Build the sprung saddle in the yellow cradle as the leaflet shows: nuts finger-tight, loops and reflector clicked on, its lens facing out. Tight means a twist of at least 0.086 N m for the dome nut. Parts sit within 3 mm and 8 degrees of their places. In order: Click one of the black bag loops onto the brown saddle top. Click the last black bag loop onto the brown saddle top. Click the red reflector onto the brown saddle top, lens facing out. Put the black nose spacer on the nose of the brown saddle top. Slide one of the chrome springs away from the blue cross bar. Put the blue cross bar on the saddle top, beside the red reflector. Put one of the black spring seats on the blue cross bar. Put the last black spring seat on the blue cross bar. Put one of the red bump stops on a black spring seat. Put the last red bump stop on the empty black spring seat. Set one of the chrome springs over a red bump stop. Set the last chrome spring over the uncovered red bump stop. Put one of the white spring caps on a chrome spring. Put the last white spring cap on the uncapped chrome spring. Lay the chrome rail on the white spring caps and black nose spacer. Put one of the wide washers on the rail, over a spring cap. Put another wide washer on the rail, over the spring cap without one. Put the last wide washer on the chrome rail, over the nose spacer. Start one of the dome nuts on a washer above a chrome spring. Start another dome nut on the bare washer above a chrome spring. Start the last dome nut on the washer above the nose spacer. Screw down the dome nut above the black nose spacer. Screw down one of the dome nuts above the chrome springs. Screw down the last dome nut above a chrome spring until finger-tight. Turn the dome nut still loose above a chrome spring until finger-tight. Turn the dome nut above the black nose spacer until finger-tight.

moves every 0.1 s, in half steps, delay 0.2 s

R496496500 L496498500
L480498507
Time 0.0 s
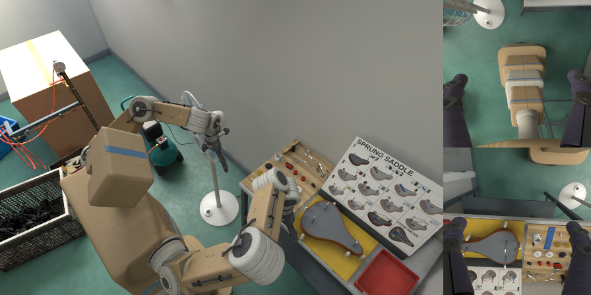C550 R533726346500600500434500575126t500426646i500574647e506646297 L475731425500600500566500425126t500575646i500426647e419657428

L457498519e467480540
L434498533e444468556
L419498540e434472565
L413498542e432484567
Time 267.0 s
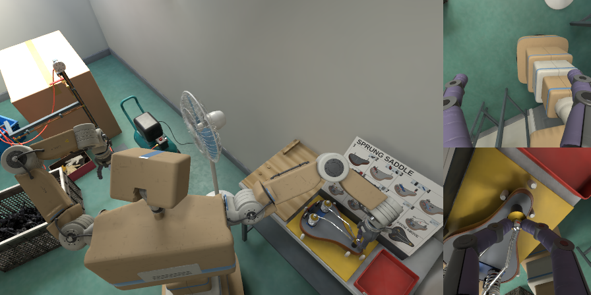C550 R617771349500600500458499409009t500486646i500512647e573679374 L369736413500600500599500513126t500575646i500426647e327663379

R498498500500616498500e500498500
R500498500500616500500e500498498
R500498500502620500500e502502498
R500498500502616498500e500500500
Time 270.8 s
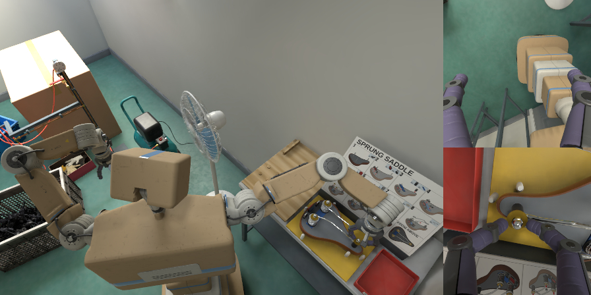C550 R617771349500600500416500554023t500480646i500520647e574683376 L369736413500600500599500513126t500575646i500426647e327663379

R498496498500388500500e500498498
R500496496500388500500e500496498
R498498498502390500500e500496498
R498498498500390500500e500498500
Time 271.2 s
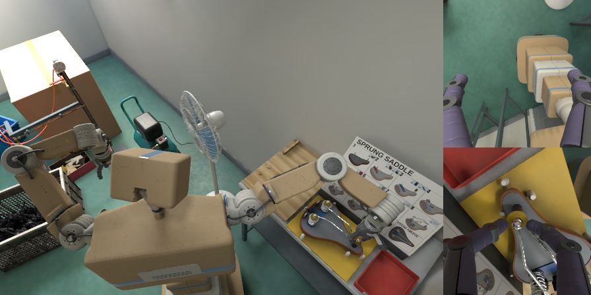C550 R617771349500600500403500475023t500480646i500520647e574684376 L369736413500600500599500513126t500575646i500426647e327663379

R498498498500390500500e500498498
R498496498500388500500
R500496496500388500500e500500500
R500496496500390500500
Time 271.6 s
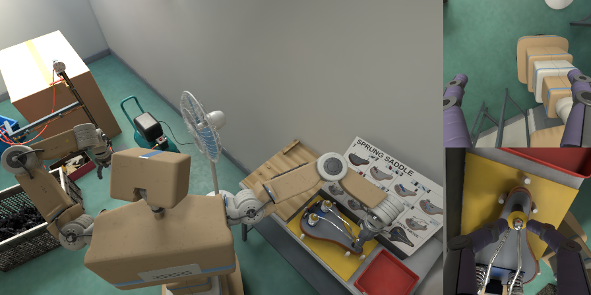C550 R617771349500600500451500413023t500480646i500520647e574683376 L369737413500600500599500513126t500575646i500426647e327663379

R498496498502390500500e500500498
R498498498500390500500e500496498
R498496498500390500500
R498496498500388500500e500500500
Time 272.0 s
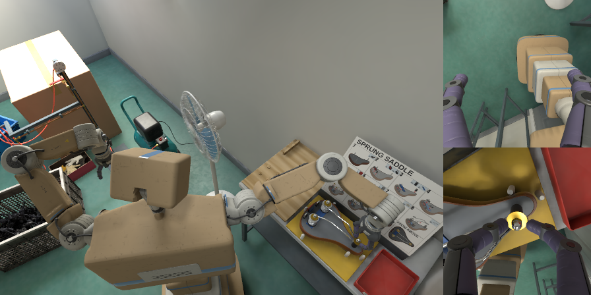C550 R617771349500600500532500405023t500480646i500520647e574684376 L369737413500600500599500513126t500575646i500426647e327663379

R498498498500388502500e500500498
R498496498500398502500t500504501i500494500e500496496
R500498496500436500500
R498498498502474500500t500505500i500494500
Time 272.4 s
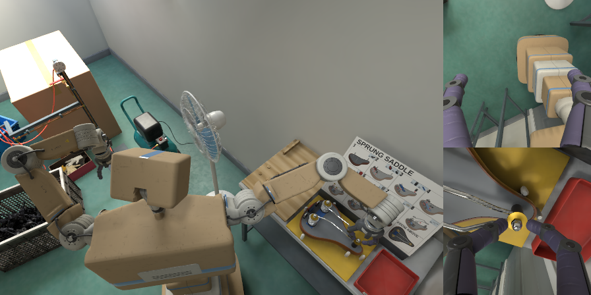C550 R617771350500600500591500458023t500480646i500520647e574683376 L369737413500600500599500513126t500575646i500426647e327663379

R498498498t500506500i500494500
Rt500506500i500494500
Rt500502499i500497499
Rt500505497i500493496
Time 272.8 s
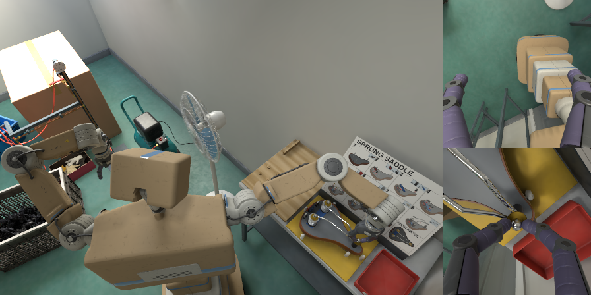C550 R617771349500600500599500486011t500486647i500513647e574683376 L369736413500600500599500513126t500575646i500426647e327663379

Rt500506496i500491495
Rt500507497i500490496
Ri500491497
R498496498500508500500
R498496498500546500500
R498498498500588498500
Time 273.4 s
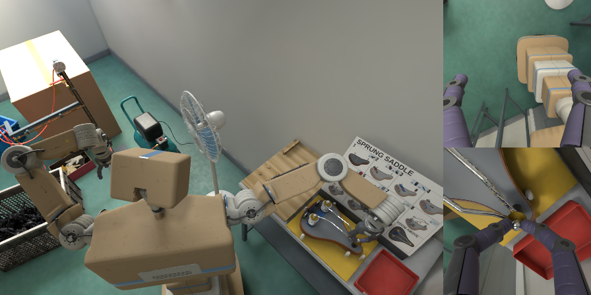C550 R617771349500600500599500486009t500486646i500512646e574683376 L369736413500600500599500513126t500575646i500426647e327663379

R498498496500610498500
R498496498500614500500
R500498498500614500500
R498498498500616500500e500496498
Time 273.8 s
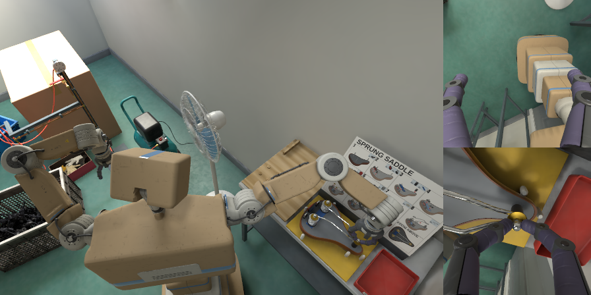C550 R617771349500600500577500437009t500487646i500512647e573681375 L368736413500600500599500513126t500575646i500426647e327663379

R498496498500614500500e500504504
R498498498500614500500
R498498498500616500500e498500502
R498496498500616500500
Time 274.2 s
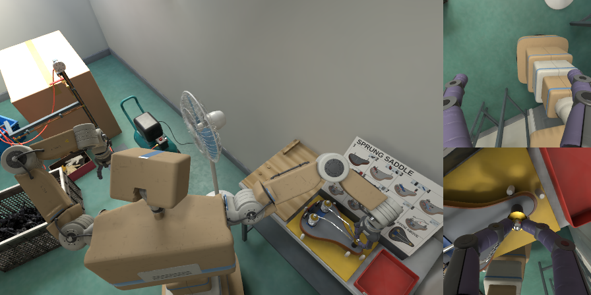C550 R617771349500600500505500400009t500487646i500513647e573679374 L369736413500600500599500513126t500575646i500426647e327663379

R498498498500616500500e500502502
R498498498500612500500e500504504
R498498498500612500500e500504504
R498498500500614500500
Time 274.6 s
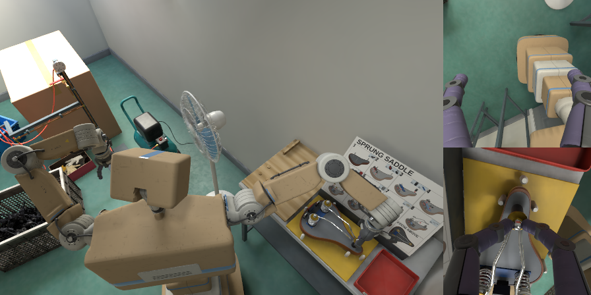C550 R617771349500600500428500431009t500487646i500513647e573679373 L369736413500600500599500513126t500575646i500426647e327663379

R498498500500616500500e500502502
R498498500500614500500e500506504
R500498500500616500500e500502502
R498498500500614500500e500498500
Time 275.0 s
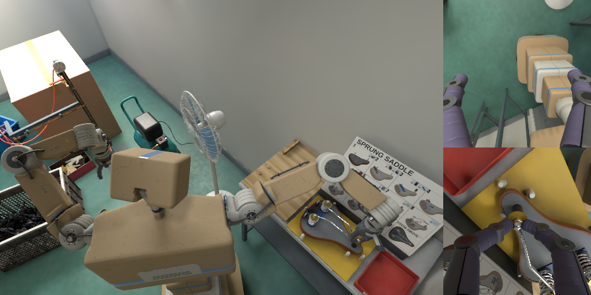C550 R617771349500600500400500506009t500487646i500513647e573678374 L368736413500600500599500513126t500575646i500426647e327663379

R498498498500616500500e500502502
R500498498500614500500e500502500
R500498500500614500500e500500498
R500498498500614498500e500500500
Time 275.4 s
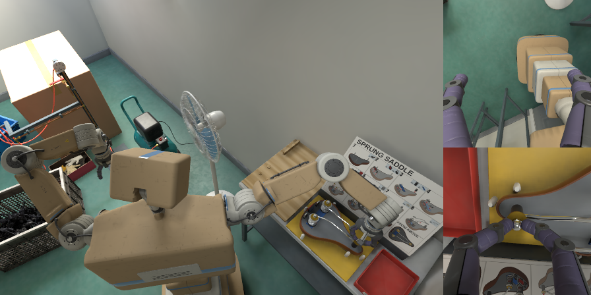C550 R617771349500600500439500579009t500487646i500513647e573679374 L369736413500600500599500513126t500575646i500426647e327663379

R500498498500616498500
R500498498500616500500
R500498498502614500500
R500498498500608498500e497484488
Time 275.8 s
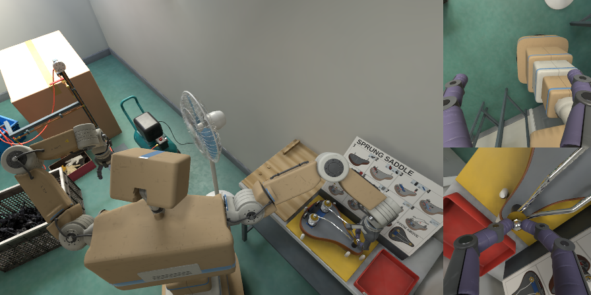C550 R617771349500600499519501598009t500487646i500512647e572678374 L368736413500600500599500513126t500575646i500426647e327663379

R500498498500566500500
R500498498500526500500
hold
hold
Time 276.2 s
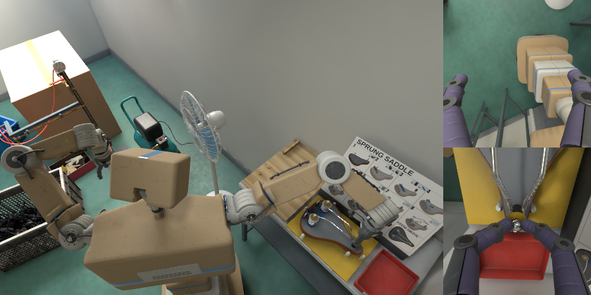C550 R617771349500600500578500563009t500486646i500512647e572675371 L368736413500600500599500513126t500575646i500426647e327663379

Rt500505499i500493498
Rt500502499i500498499
Rt500499500i500501500
Rt500497500i500503500
Rt500495500i500505500
Rt500495500i500506500
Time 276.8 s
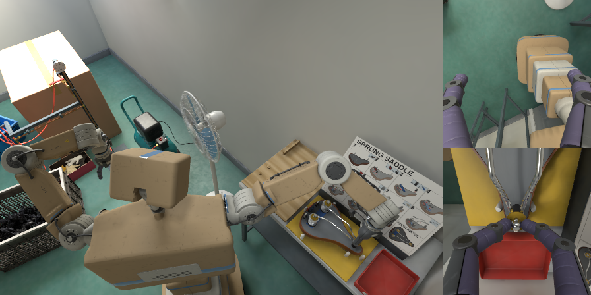C550 R617771349500600500579500562012t500485646i500513647e572674371 L369736413500600500599500513126t500575646i500426647e327663379

Rt500497500
hold
R498496498500494500500t500501500
R498494498500456500500
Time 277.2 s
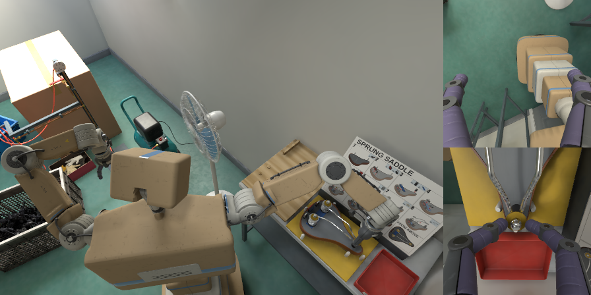C550 R617772349500600500579500562022t500480646i500519647e572674371 L369736413500600500599500513126t500575646i500426647e327663379

R498494498500414500500
R498496496500394500500
R498496498500392500500
R498496498500388500500
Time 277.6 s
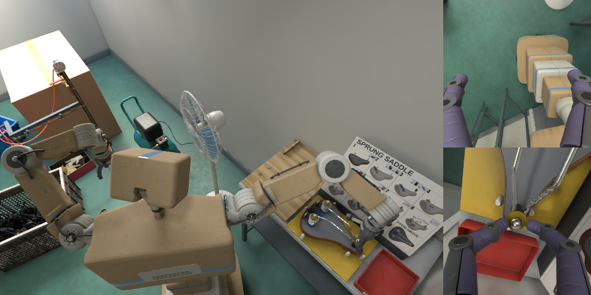C550 R617771349500600500555500584022t500481646i500519647e572676372 L369736413500600500599500513126t500575646i500426647e327663379

R498498498502388500500
R498498498502388502500
R498496496500388502500
R498496496500390500500
